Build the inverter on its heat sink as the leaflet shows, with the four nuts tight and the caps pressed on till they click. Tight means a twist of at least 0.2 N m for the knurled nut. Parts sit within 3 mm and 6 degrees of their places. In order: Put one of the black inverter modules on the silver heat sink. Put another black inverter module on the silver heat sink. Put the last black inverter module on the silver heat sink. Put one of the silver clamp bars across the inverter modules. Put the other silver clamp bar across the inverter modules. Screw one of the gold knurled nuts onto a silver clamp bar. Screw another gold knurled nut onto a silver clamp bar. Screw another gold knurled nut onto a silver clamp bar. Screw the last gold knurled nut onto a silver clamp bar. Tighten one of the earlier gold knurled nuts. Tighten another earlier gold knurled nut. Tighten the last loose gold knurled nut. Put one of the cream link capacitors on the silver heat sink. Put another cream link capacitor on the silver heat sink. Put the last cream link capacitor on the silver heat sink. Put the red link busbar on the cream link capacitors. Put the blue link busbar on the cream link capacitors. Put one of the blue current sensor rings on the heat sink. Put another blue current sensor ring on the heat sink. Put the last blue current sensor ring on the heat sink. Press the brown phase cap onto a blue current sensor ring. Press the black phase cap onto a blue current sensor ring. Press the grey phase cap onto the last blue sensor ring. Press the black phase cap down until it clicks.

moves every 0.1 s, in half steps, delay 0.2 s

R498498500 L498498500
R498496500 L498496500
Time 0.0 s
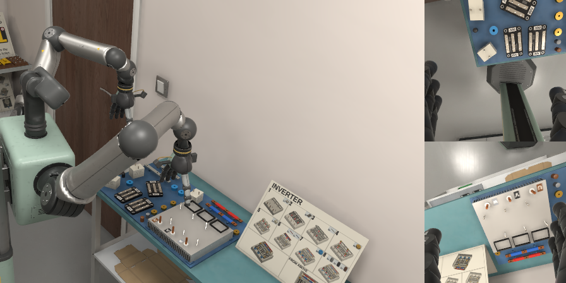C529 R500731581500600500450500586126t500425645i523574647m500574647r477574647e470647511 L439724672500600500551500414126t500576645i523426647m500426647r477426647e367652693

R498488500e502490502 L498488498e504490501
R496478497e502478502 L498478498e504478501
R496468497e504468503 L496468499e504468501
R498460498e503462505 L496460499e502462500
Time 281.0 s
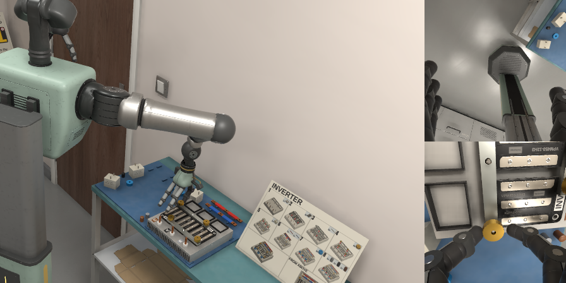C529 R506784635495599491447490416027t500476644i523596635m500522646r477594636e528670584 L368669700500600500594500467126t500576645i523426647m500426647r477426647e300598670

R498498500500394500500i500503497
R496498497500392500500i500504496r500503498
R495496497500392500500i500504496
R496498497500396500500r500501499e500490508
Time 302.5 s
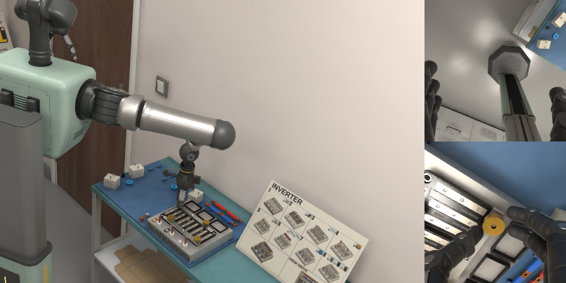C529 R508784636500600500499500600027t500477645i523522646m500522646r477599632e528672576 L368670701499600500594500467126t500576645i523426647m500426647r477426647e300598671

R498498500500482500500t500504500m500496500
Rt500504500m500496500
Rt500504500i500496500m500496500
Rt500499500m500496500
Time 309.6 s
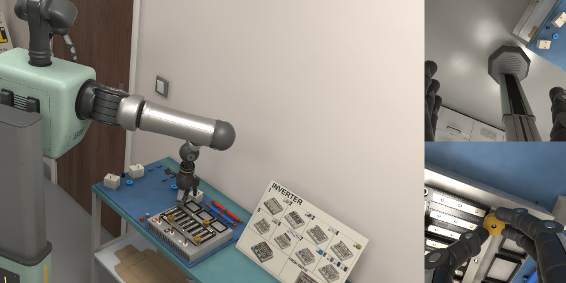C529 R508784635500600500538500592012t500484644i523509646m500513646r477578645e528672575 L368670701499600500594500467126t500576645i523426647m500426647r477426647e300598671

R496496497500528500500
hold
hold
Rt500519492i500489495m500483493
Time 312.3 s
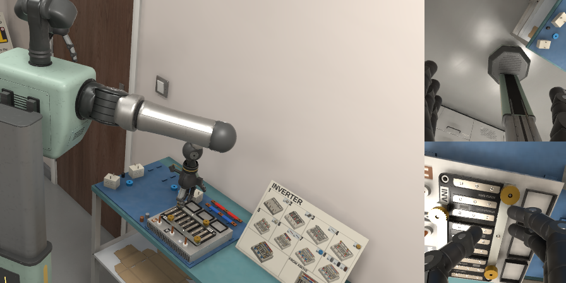C529 R513775622500600500549500587030t500475645i523523647m500523647r477602629e526665557 L368670701499600500594500467126t500576645i523426647m500426647r477426647e300598671

R531496408500480500500
R529500408500480500500e470472427
R529506410500482500500e467478432
R527508420500484500500
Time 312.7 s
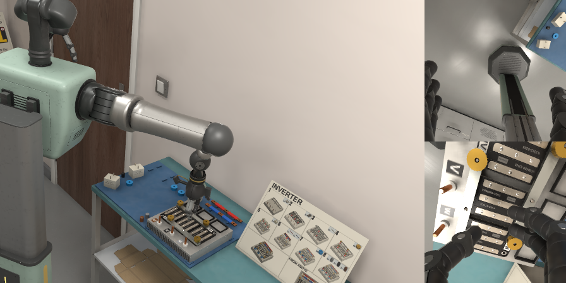C529 R520774602500600500534500594031t500475645i523523647m500524647r477602629e520657540 L368670701499600500594500467126t500576645i523426647m500426647r477426647e300598671

R520510431500486500500
R513508454500490500500
R508506473500494500500
R502502490
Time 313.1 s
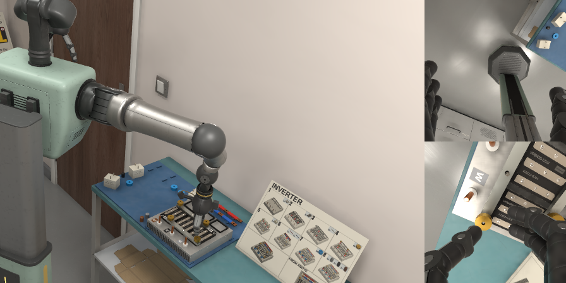C529 R526777585500600500523500597031t500475645i523523647m500524647r477602629e515654531 L368670701499600500594500467126t500576645i523426647m500426647r477426647e300598671

hold
hold
R496498497
hold
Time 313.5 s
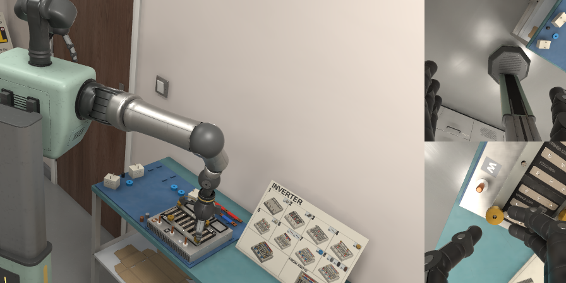C529 R527777583500600500521500598031t500475645i523523647m500524647r477602629e515653530 L368670701499600500594500467126t500576645i523426647m500426647r477426647e300598671

hold
R496500499
hold
hold
hold
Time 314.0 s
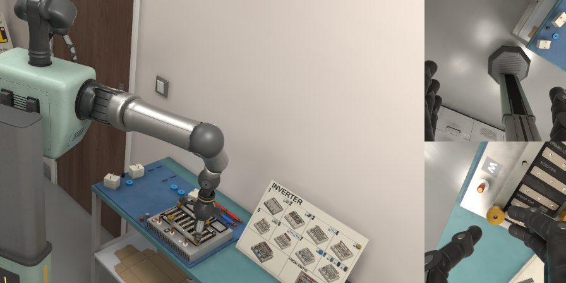C529 R526778583500600500522500598031t500475645i523523647m500524647r477602629e515653530 L368670701499600500594500467126t500576645i523426647m500426647r477426647e300598671

R498506500t500501500i500499500m500499500
R500516500t500505499i500496499m500496499r500498502
R500520500t500501500i500498500m500499500r500501500
R500520500t500503499i500497499m500498499r500500501
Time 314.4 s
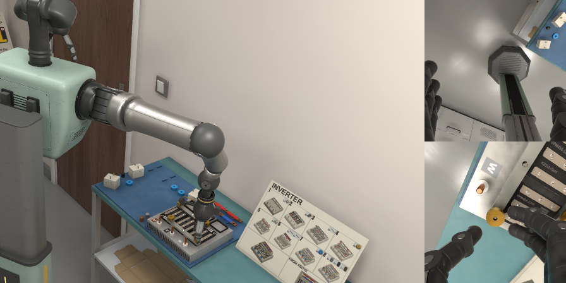C529 R526779583500600500522500598029t500476645i523522647m500523646r477602629e515654532 L368670701499600500594500467126t500576645i523426647m500426647r477426647e300598671

R498518500t500500501i500501500m500500501r500501499
R496516497i500501500
Rr500501499
R498500500r500503497
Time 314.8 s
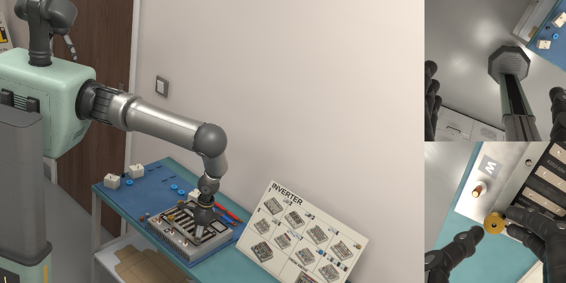C529 R527784583500600500522500598027t500477645i523521646m500522647r477601631e517655534 L368670701499600500594500467126t500576645i523426647m500426647r477426647e300598671

R498498500
Rt500504499i500497500m500495499r500502498
Rt500506499i500496500m500494499
Ri500496500m500494499
Rt500505500i500496500m500495500
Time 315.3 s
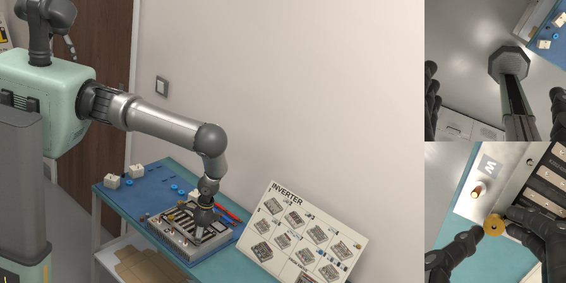C529 R527784584500600500522500598021t500480645i523519646m500518647r477600632e517656535 L368670701499600500594500467126t500576645i523426647m500426647r477426647e300598671

Rt500499500i500496500m500496500
Rt500499500i500496500m500501500
Ri500496501
Ri500496501
Ri500495500
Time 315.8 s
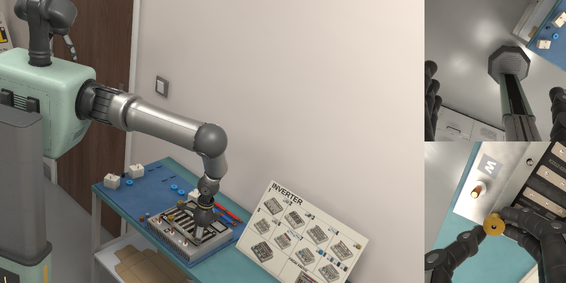C529 R527784584500600500522500598019t500480645i523514646m500517647r477600632e517656535 L368670701499600500594500467126t500576645i523426647m500426647r477426647e300598671

Ri500494499
Rt500506498i500495498m500496499
R496498497500508500500t500511496i500492496m500492497r500499501
R497498495500524500500t500513495i500491496m500491497r500495504
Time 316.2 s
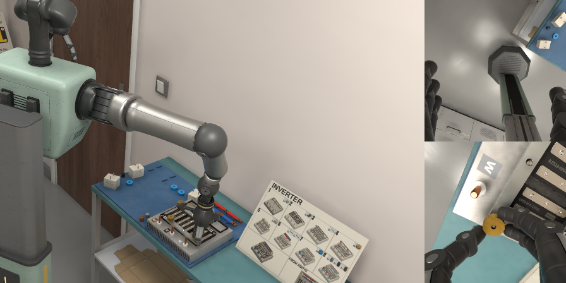C529 R527784584500600500522500598019t500480645i523511647m500517646r477600632e517656535 L368670701499600500594500467126t500576645i523426647m500426647r477426647e300598671

R497498495500536500500t500513495i500490496m500491497r500493505
R497498495500540500500t500515494i500488495m500489496r500493505
R497496495500540498500t500516493i500487494m500487495r500493505
R495496495498540498500r500493504
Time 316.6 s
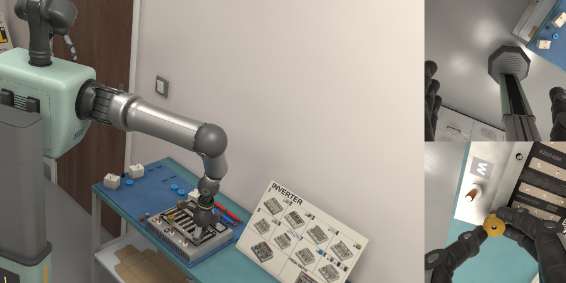C529 R527785583500600500544500590014t500483644i523510646m500515646r477593637e517656534 L368670701499600500594500467126t500576645i523426647m500426647r477426647e300598671

R495498497498540500500r500493504
R495496497500540500500r500495503e496506491
R496496497500530500500r500494503
R496498497500514500500
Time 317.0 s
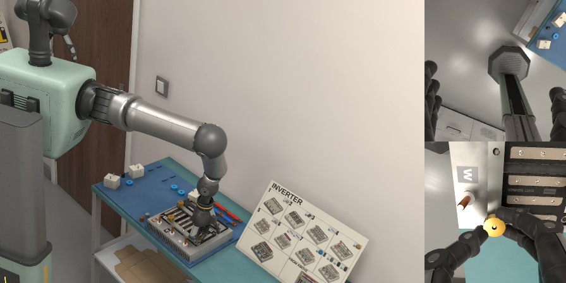C529 R526784582500600500569500572014t500483644i523509646m500515646r477585642e517656533 L368670701499600500594500467126t500576645i523426647m500426647r477426647e300598671

hold
Rt500518492i500486493m500485494r500497501
Rt500520490i500484492m500483493r500497501
R496496497500508500500t500523489i500482491m500481492
R496496497500524500500t500518492i500486494m500486494r500498501
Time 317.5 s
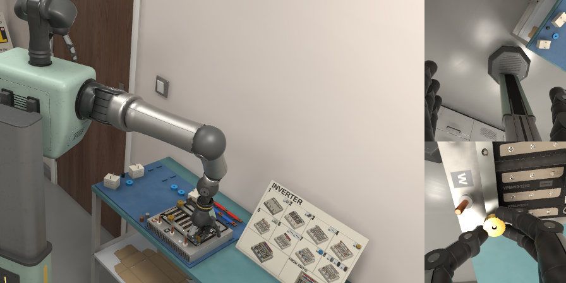C529 R526785582500600500574500568013t500484644i523509646m500515646r477579644e516656533 L368670701499600500594500467126t500576645i523426647m500426647r477426647e300598671

R495496497500534498500t500515494i500488495m500487495
R495496497500538498500
R495496497500538500500
R495496497500538500500
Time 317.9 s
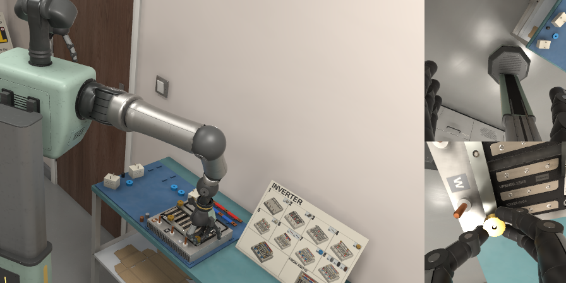C529 R526784582500600500585500553013t500484644i523509646m500515646r477577645e516656532 L368670701499600500594500467126t500576645i523426647m500426647r477426647e300598671

R495498497500530500500
hold
Rt500517492i500487494m500486494r500501500
Rt500519491i500485493m500484493
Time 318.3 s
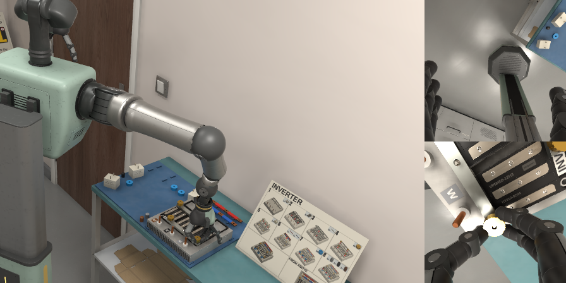C529 R525785582500600500595500531013t500484644i523509646m500515646r477577646e516656532 L368670701499600500594500467126t500576645i523426647m500426647r477426647e300598671

Rt500521490i500483492m500482492
Rt500511496i500491497m500491497
Rt500499500i500500501m500500501r500499500
Ri500501500m500501500
Rt500499500
R498498498t500499500i500501499m500500499
Rt500499500m500500499
Rt500495500i500505500m500504500r500502499
Rt500493500i500510500m500506500r500513493
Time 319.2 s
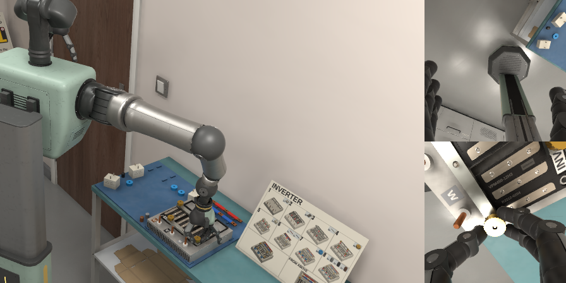C529 R525784582500600500595500531018t500481644i523512646m500517646r477577645e516656532 L368670701499600500594500467126t500576645i523426647m500426647r477426647e300598671

Ri500512499r500517491
Rt500498500i500508500m500502500r500516490
R498498500500480500500t500501500i500503500r500513491
R502498502500442500500i500499500m500499500r500509493
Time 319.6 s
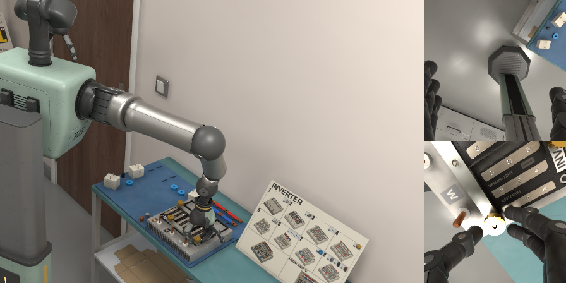C529 R525784581500600500595500531029t500476645i523522646m500522646r477592637e516656532 L368670701499600500594500467126t500576645i523426647m500426647r477426647e300598671

R503498505500418500500i500499500r500506495e505502507
R503498505500410500500r500503497
R503498505500408500500
R501498506500408502500r500504496
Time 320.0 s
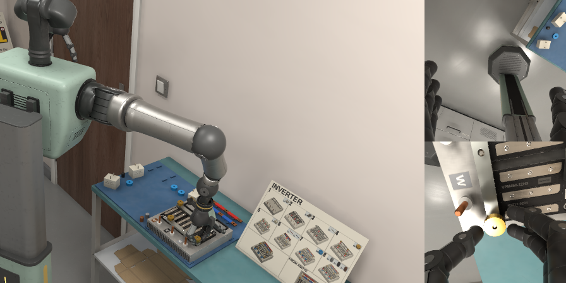C529 R526784582500600500566500576027t500477644i523522646m500522646r477600632e517656533 L368670701499600500594500467126t500576645i523426647m500426647r477426647e300598671

R499498504500430502500t500502501i500498501m500498501r500503497
R498498502500468500500t500504501i500496501m500496501
Rt500504500i500496500m500496500
Rt500505500i500494500m500494500
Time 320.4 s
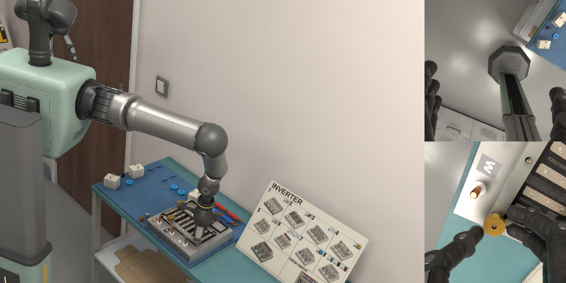C529 R527784583500600500521500598024t500478645i523521647m500520647r477599632e518655535 L368670701499600500594500467126t500576645i523426647m500426647r477426647e300598671

Rt500506500i500494500m500494500
Ri500495500m500495500
Rt500500499i500494500m500499500
Rt500499499i500494500m500500499
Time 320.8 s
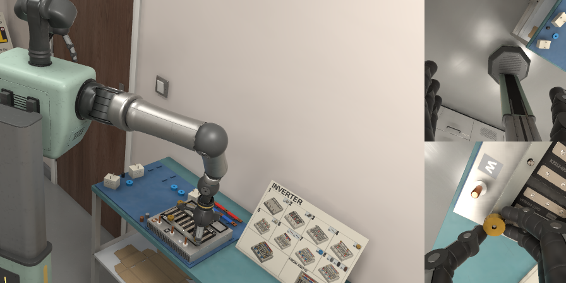C529 R527784583500600500521500598016t500482646i523514647m500516647r477599632e518655535 L368670701499600500594500467126t500576645i523426647m500426647r477426647e300598671

R496498499500510500500t500506498i500497499m500494498
R497498495500526500500t500517494i500491496m500487495r500501499
R497498495500536500500t500522491i500488494m500483494r500497502e496504491
R497498495500538498500i500488494r500494504
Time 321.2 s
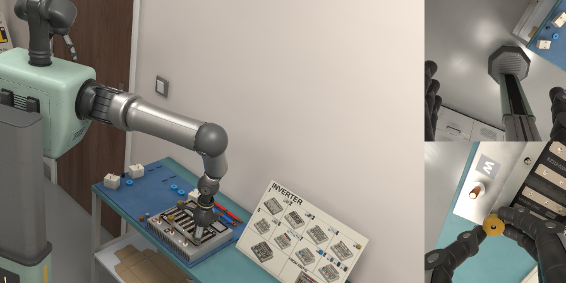C529 R527784583500600500530500595014t500483645i523511647m500515647r477599633e518655535 L368670701499600500594500467126t500576645i523426647m500426647r477426647e300598671

R497496495500540498500t500520491i500487494m500483493r500495504
R495496495500542500500t500522489i500485493m500481492r500497502
R495498497500540500500t500525488i500483492m500479491
R495498497500540500500t500525487i500482491m500478490r500499501
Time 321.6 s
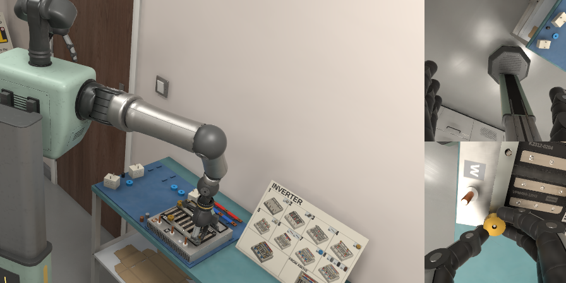C529 R526784582500600500557500582012t500484645i523511646m500514647r477590639e517656534 L368670701499600500594500467126t500576645i523426647m500426647r477426647e300598671

R496496497500530500500r500497502
R496496499500514500500
hold
hold
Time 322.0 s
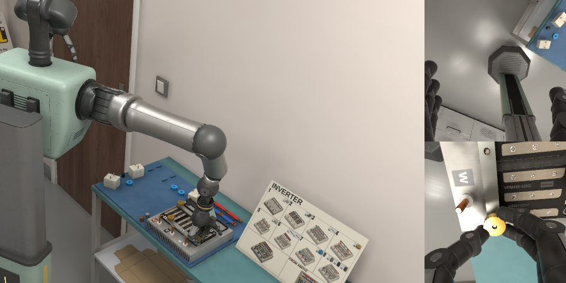C529 R526784582500600500573500568012t500485645i523511646m500514647r477588641e517656533 L368670701499600500594500467126t500576645i523426647m500426647r477426647e300598671

R496496499500516498500
R495496497500532498500
R495496497500538500500
R495496497500540500500
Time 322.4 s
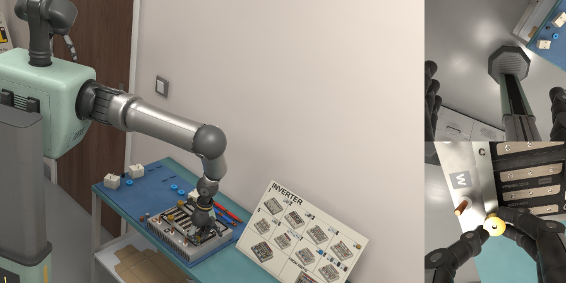C529 R526784582500600500581500559012t500485645i523511646m500514647r477587641e516656533 L368670701499600500594500467126t500576645i523426647m500426647r477426647e300598671

R495496497500540500500
R494496499500536500500e497508493
R494496499500522500500
hold
